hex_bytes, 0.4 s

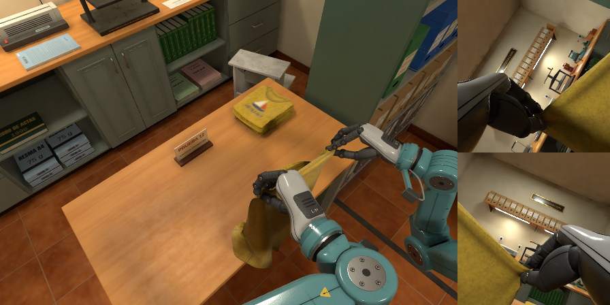R 227 541 417, -72 63 29, -39 -72 58, 0, tips 15 35 125, 22 49 125, 4 45 124. L 43 460 258, -51 72 48, 18 63 -76, 0, tips 15 -37 125, 22 -50 126, 3 -47 126. Base. Camera 880, -4 80 60, 100 5 0

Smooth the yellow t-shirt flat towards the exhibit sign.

82377B8F38028357BBFFF8008008008008008008008008007C18B28CD7E97BE7B5FFF800800800800800800800800800800800800
